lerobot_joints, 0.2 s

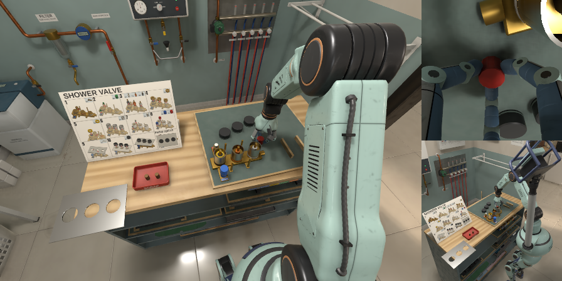R joints 21 33 100 4 40 -64, 461 -183 39, -1 0 -100, 76 65 -1, 25, tips 0 -21 146, 18 10 146, -18 10 146. Torso joints 285. Base. Head -17 52. Camera 44 188 669, 59 -18 -78, -30 -96 0
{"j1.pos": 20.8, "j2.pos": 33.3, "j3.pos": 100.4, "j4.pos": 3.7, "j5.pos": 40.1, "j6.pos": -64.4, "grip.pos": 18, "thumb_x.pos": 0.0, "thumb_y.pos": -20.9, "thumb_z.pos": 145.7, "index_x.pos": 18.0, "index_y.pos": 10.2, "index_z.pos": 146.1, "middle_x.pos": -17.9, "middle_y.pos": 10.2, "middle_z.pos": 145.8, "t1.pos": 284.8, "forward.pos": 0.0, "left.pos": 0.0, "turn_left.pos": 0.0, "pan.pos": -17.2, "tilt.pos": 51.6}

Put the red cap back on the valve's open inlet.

{"j1.pos": 20.9, "j2.pos": 32.1, "j3.pos": 100.4, "j4.pos": 3.6, "j5.pos": 41.3, "j6.pos": -64.3, "grip.pos": 7, "thumb_x.pos": 0.0, "thumb_y.pos": -9.1, "thumb_z.pos": 140.6, "index_x.pos": 1.6, "index_y.pos": 1.4, "index_z.pos": 137.6, "middle_x.pos": -2.7, "middle_y.pos": 1.3, "middle_z.pos": 137.4, "t1.pos": 284.8, "forward.pos": -0.1, "left.pos": 0.1, "turn_left.pos": 0.0, "pan.pos": -17.2, "tilt.pos": 51.6}
